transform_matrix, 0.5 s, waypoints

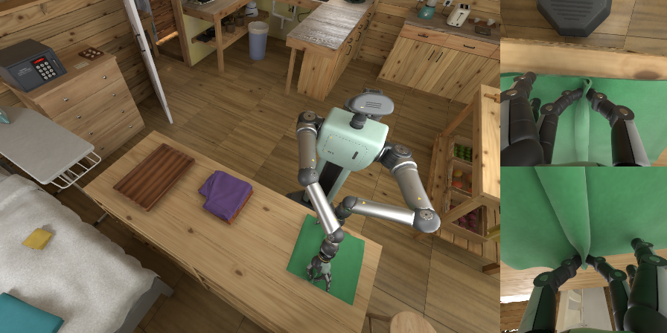R 685 135 30, 43 5 -90, -1 100 5, 0, tips 0 -10 146, 23 78 145, 0 7 148, -23 77 145. L 379 118 30, 0 -4 -100, 1 100 -4, 1, tips 0 12 146, 23 -77 145, 0 -7 147, -23 -78 145. Base. Camera 1088 -38 1312, -53 -29 -80, -50 87 2
right matrix: -0.905 -0.010 0.426 0.685 0.011 0.999 0.047 0.135 -0.426 0.047 -0.903 0.030; gripper: 0.000; thumb: 0.000 -0.010 0.146; index: 0.023 0.078 0.145; middle: 0.000 0.007 0.148; ring: -0.023 0.077 0.145
left matrix: -1.000 0.011 -0.001 0.379 0.011 0.999 -0.037 0.118 0.000 -0.037 -0.999 0.030; gripper: 0.001; thumb: 0.000 0.012 0.146; index: 0.023 -0.077 0.145; middle: 0.000 -0.007 0.147; ring: -0.023 -0.078 0.145
base: 0.000 0.000 0.000

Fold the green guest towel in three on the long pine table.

right matrix: -0.912 -0.008 0.409 0.687 0.012 0.999 0.045 0.096 -0.409 0.046 -0.911 0.087; thumb: 0.000 0.012 0.133; middle: 0.000 -0.028 0.125
left matrix: -1.000 0.020 -0.002 0.379 0.020 0.998 -0.066 0.077 0.000 -0.066 -0.998 0.088; gripper: 0.000; thumb: 0.000 -0.014 0.132; index: 0.023 -0.078 0.145; middle: 0.000 0.028 0.125
